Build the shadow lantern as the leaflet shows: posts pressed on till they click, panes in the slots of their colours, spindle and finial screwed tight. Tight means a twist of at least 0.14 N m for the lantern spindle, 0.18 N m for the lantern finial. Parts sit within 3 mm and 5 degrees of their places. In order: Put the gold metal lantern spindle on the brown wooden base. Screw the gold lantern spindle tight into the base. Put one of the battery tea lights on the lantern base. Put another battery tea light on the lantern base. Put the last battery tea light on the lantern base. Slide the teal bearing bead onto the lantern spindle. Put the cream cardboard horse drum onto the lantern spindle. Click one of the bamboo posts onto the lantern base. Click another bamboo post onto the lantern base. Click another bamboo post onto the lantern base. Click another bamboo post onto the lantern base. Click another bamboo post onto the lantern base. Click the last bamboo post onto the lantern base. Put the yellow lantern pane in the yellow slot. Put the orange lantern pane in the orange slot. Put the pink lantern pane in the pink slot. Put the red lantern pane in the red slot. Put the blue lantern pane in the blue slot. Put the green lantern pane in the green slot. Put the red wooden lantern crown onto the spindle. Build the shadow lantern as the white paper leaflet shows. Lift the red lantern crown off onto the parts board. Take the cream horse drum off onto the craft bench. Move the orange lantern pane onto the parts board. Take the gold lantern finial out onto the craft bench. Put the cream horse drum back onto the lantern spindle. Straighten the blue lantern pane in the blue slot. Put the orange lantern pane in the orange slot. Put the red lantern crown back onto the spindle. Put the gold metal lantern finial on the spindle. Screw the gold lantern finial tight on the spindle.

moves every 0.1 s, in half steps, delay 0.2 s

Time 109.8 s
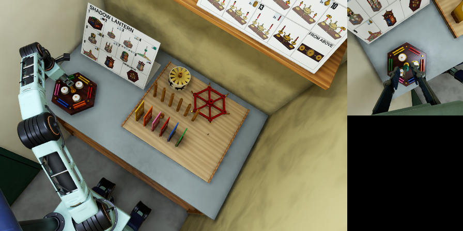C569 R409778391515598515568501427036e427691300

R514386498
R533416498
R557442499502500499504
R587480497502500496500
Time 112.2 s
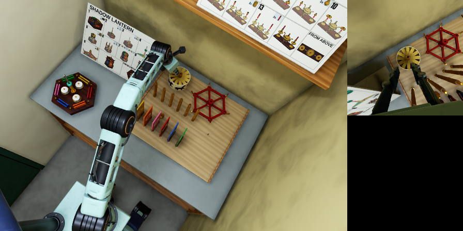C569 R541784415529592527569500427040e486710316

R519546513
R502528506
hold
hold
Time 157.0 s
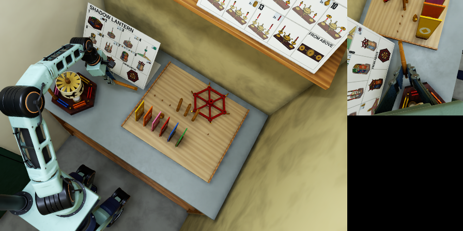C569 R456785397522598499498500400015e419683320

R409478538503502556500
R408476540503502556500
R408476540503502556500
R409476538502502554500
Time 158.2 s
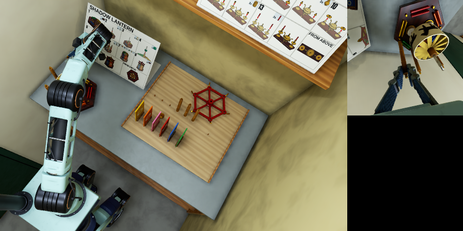C569 R410780416435576503496500400015e440698332

R500500500
hold
hold
hold
R502502499
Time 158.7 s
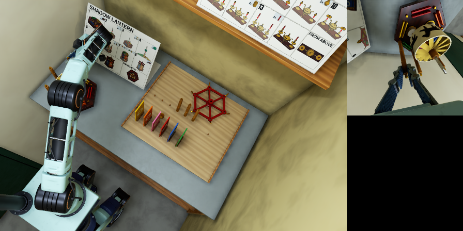C569 R411780416436577503495500400015e440698332

R505504496501500502500
R506506495501500504500
R503508497
R500510500
R500508500
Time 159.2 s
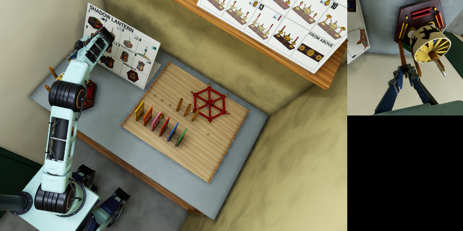C569 R412781415434575503495500400015e441698332

R500508500
R500510500
R498510501
R500510500
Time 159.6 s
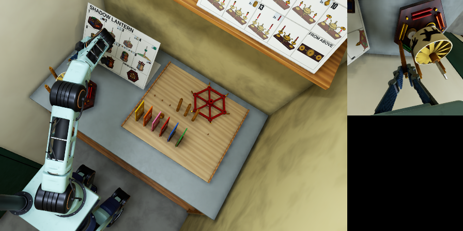C569 R412783415434575503496500400015e441699332

R500510500
hold
hold
hold
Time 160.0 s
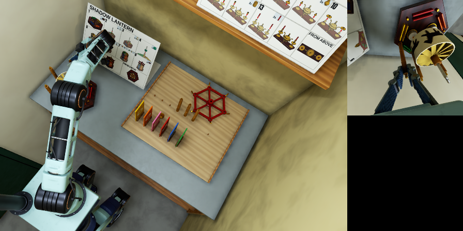C569 R411785415434575503496500400015e441700333

R500502500
R500506500
R500510500
R500512500
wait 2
R500502503500500500500
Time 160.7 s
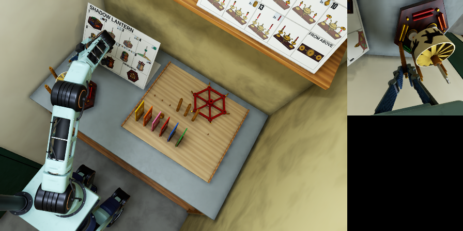C569 R411785415434575503496500400015e441700333

hold
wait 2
R500500500
hold
hold
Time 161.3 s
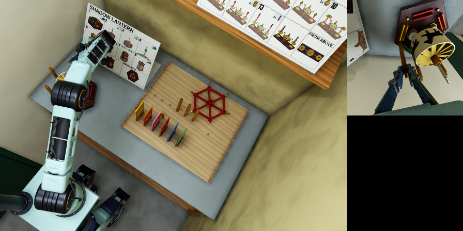C569 R411785415434575503496500400015e441700333

hold
R500500500500500500516
hold
hold
hold
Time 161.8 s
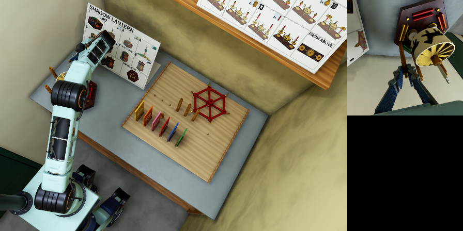C569 R411785415434575503496500400021e441700333

hold
hold
R501474502499500498500
R504448499
R522434495500500494500
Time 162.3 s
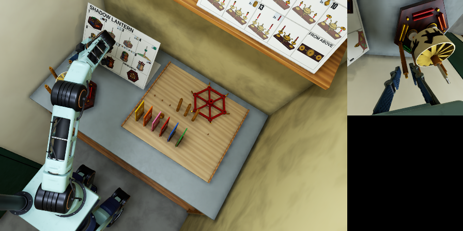C569 R411785415434575503496500400031e441699332

R546436487499500493503
R581462475498500489503
R612494467498500483503
R623506463500498482496
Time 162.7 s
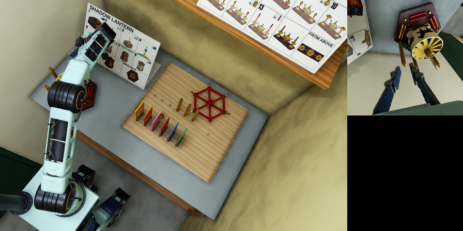C569 R419771413437578503495500400033e443693328

R625510461500498482500
R625510461497500481500
R629510460497500479500
R626508463499498480500
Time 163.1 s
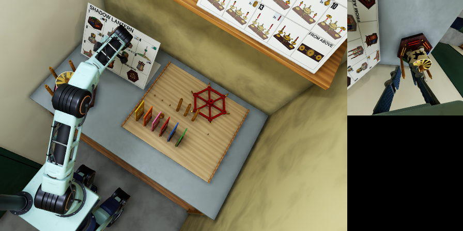C569 R446772405449586503496501400030e450690324

R625508464499500480500
R626510463499500480500
R621510462499498480500
R623508463499500480500
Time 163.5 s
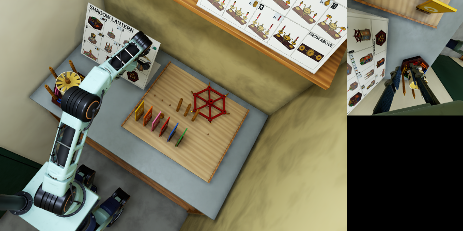C569 R475774396463593502496500400030e457691322

R622508464499500480500
R623508463499500480500
R622510464499500480500e530522501
R623508465499500480500
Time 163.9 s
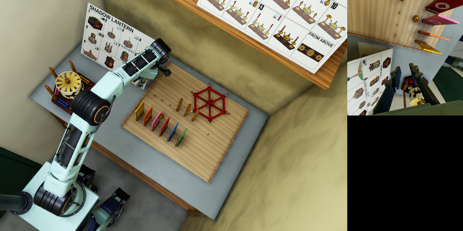C569 R502776388476597501496500400030e465694320

R622508464499500480500
R623508463499500480500
R612508467500500482500
R587508475500500484500
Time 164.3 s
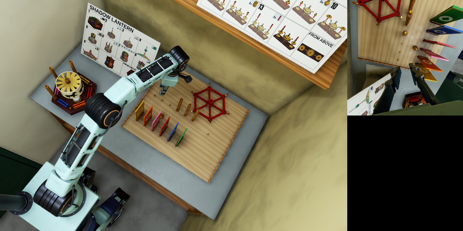C569 R530778380491600500496500400030e474701320

R559504483500500487500
R528502492
R509500498
hold
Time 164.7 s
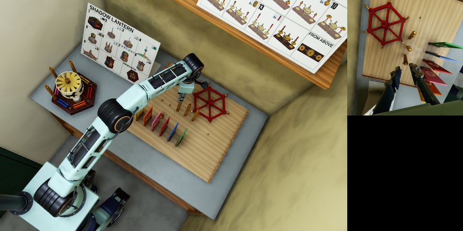C569 R547779375500600500496500400030e479705319

hold
hold
hold
hold
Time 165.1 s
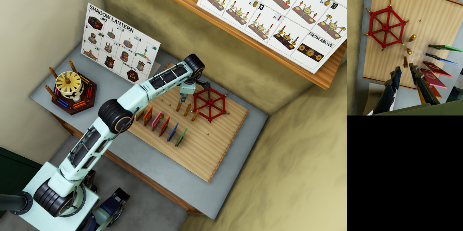C569 R547779375501600500496500400030e479705319

R500516497
R500532494501500502500
R500544494
R502548496
R500546500
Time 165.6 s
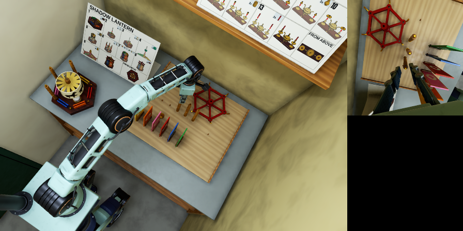C569 R547784374500600500496500400030e479705319

R498538501
R500522500
hold
hold
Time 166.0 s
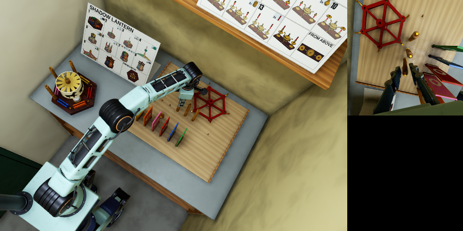C569 R547793374500600500496500400030e480708320

R500498500500500500470
hold
hold
hold
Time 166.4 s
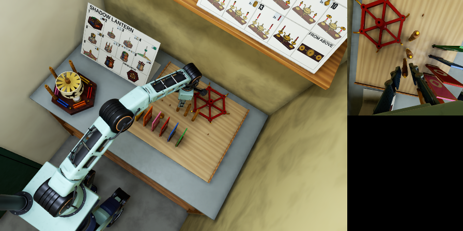C569 R547793374500600500496500400022e480707320

hold
hold
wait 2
R500470500
R494440502
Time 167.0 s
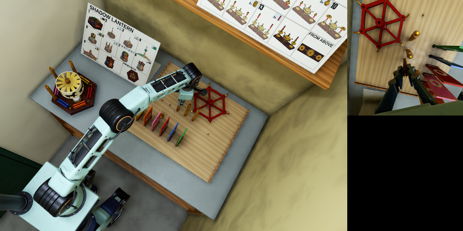C569 R547793374500600500496500400015e480707320

R461434507
R425454514
R399472521
R385486525
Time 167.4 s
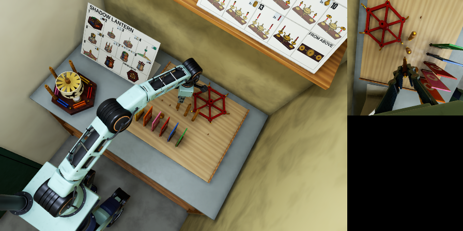C569 R542782375500600501496501400015e473698319

R376494525
R373494524
R376494522
R374494519
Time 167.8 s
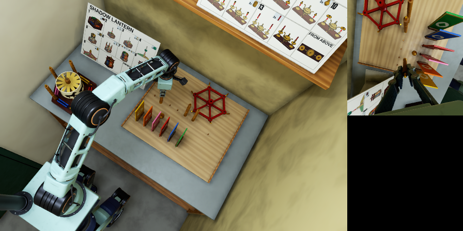C569 R516779380501600500496501400015e455686318

R371494513
R376492506
R379494501e436470478
R374494495
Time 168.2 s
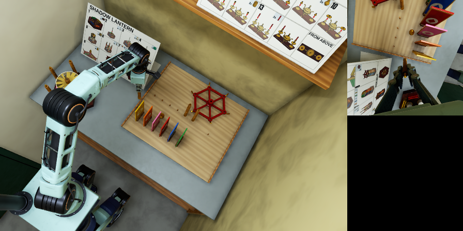C569 R488778384501600501496501400015e441677313

R377494489
R379494482
R383494477
R379494472
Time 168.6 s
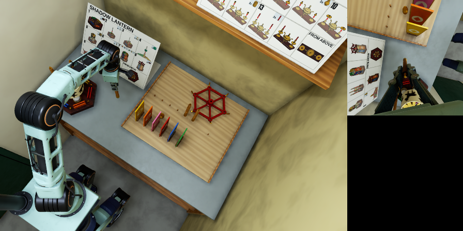C569 R460777382501600501496501400015e428671306

R380494468
R377494464
R378494462
R382496464
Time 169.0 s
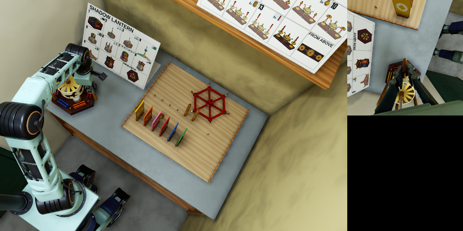C569 R433775375500600501496501400015e420665296

R403508473
R433524481
R465538490498500501500
R490538498
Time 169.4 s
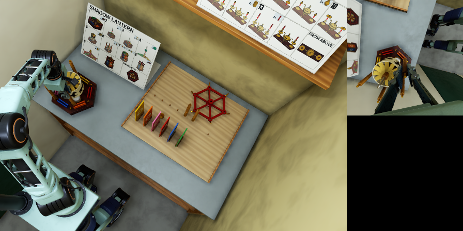C569 R410776368500600501496501400015e415664291

R500524500
hold
hold
hold
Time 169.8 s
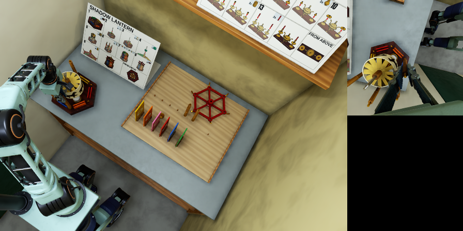C569 R407783367500600500496500400015e413665294

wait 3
R500502500
R498506501
R498510501
R498512501
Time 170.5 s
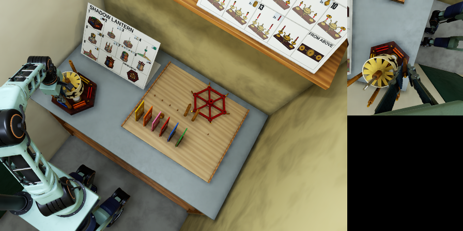C569 R407783367500600500496500400015e413665294

R500510500
R500510500
R500510500
R500512500
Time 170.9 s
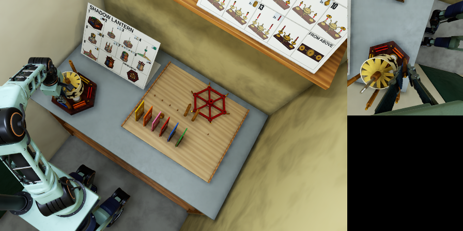C569 R407786368500600500496500400015e413666295

R500512500
R500510500
R500506500
R500504500
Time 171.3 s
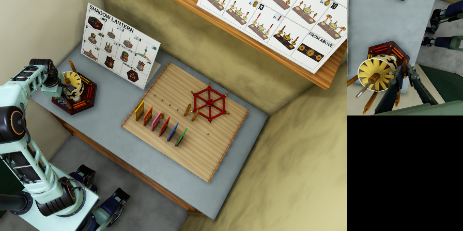C569 R407788368500600500496500400015e412667296

R500504500
hold
hold
R500500500
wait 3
R500500500500500500516
hold
hold
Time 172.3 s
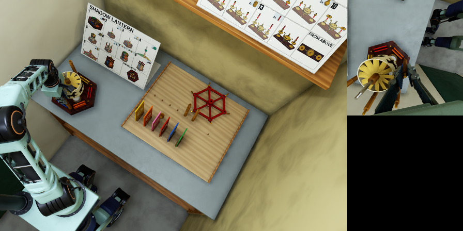C569 R407788368500600500496500400015e412667297

hold
hold
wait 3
R500468500
R506434500
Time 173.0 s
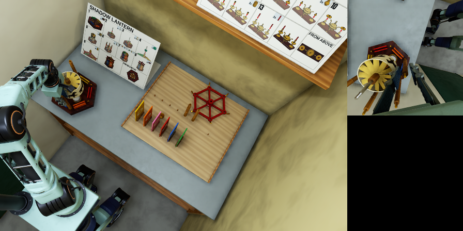C569 R407788368500600500496500400031e412667297

R531426500
R562436499498498501503
R598464500
R623492500
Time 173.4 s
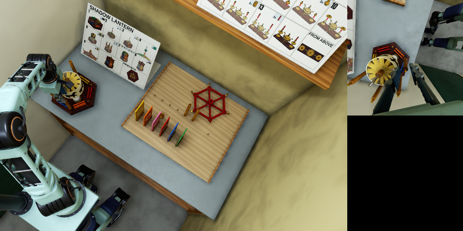C569 R412775368500600501496501400031e417663290

R635506500499500498496
R636506499
R636506499
R633506499
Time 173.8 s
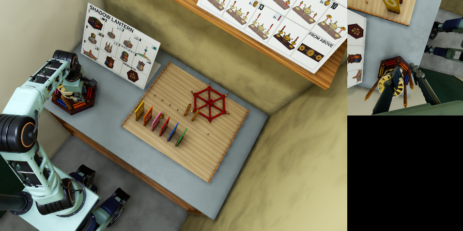C569 R439773368499600500497500400031e425663292

R635504500
R639504499
R636506499
R638506501
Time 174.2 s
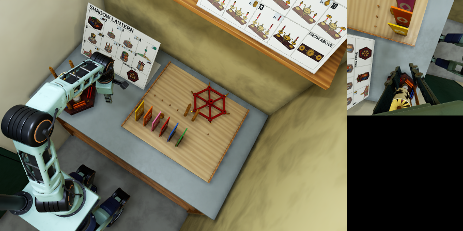C569 R470774368500600499497499400030e434667299

R636506499
R635504500
R635504500
R638506501
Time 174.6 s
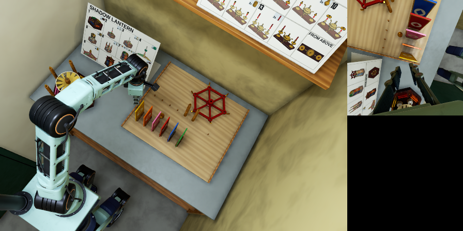C569 R500775367499600499497499400030e448675308

R639506499
R636506499
R629506500502500499500
R622506501
